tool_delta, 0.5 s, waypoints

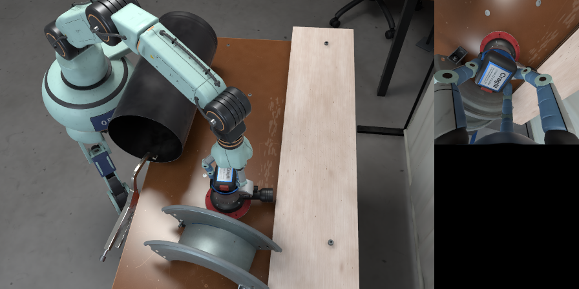R -30 939 587, 1 100 0, 99 -1 -10, 48, tips 0 -54 147, 16 12 147, -17 12 147. Camera 1065, -6 81 59, 100 8 0

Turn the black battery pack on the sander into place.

R500500504500500500485t500517498i496489497m504490497
